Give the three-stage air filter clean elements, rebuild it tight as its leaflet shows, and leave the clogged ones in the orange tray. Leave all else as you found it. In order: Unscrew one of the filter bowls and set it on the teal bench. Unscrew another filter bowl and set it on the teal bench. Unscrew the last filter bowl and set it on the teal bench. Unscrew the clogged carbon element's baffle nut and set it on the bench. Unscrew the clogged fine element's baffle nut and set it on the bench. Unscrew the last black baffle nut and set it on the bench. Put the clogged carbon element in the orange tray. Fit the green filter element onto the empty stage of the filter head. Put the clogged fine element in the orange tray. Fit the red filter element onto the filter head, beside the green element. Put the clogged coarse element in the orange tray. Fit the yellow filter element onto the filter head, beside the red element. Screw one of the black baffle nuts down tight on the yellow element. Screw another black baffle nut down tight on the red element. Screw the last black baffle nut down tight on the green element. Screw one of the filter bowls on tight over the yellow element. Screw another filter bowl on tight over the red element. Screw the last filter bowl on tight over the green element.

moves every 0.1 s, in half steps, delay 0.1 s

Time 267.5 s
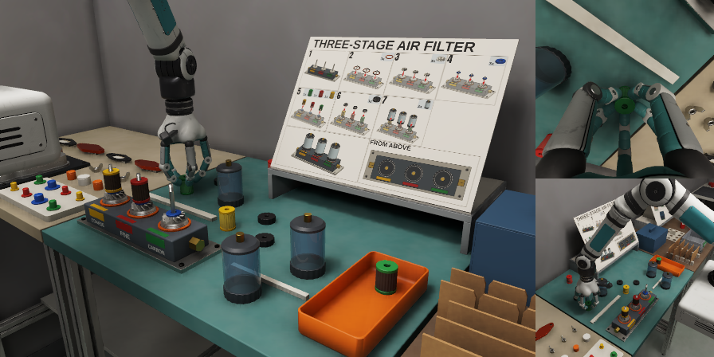C519 R445587504500600500453500588025t500479646i520494646m512517646r488517646l480493646e424444445

R500492498
R499482494i486504492
R501460478
R505438456
R507428430
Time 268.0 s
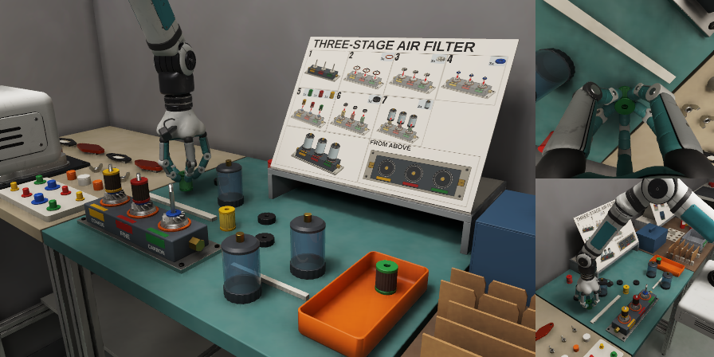C519 R445583502500600500453500588025t500480645i519494646m512517646r488516646l481493646e423440443

R508428405
R509434393
R510440391
R510444389
R509446387
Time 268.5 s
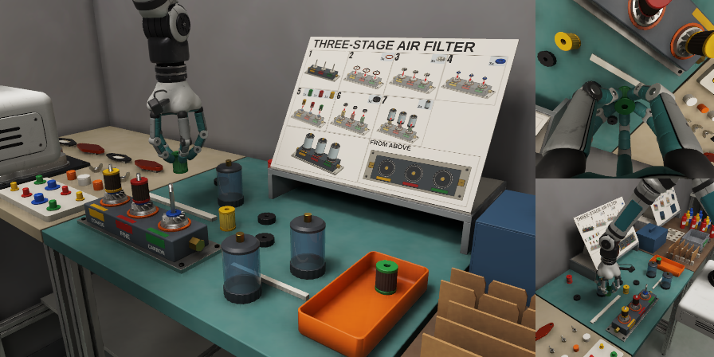C519 R447565478500600501453499588025t500480645i519494645m512517646r488516646l481493646e421420423

R509448385
R511452385
R511462387
R509474395
R507494421
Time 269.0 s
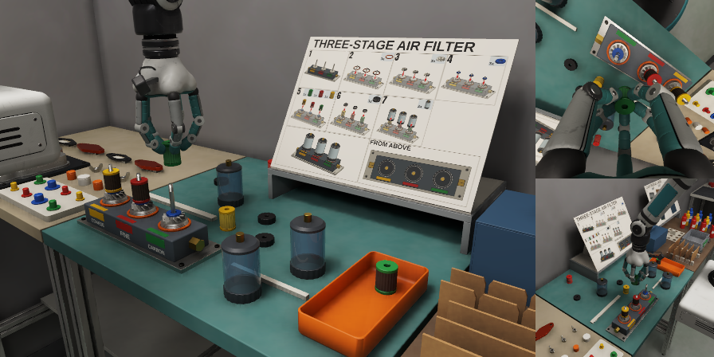C519 R450552447500600501453499588025t500480645i519494645m512517646r488516646l481493646e415407398

R506514450
R504522476
R502518492
R501508496
R500502498
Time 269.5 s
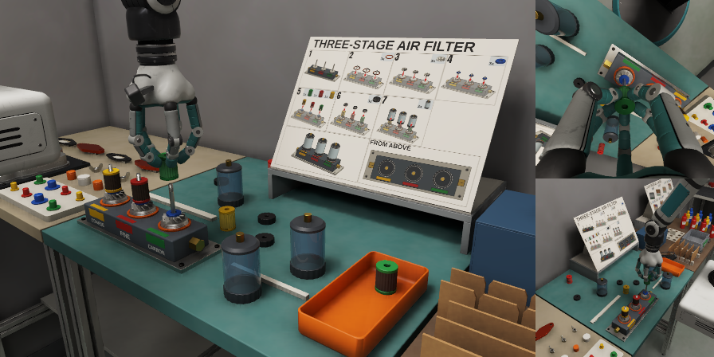C519 R452555435500600500453500588025t500480645i519494645m512517646r488516646l481493646e415406394

hold
hold
R501502496i486503493m493487493r510489493l514506493
R501504496
R500508498
R500508498
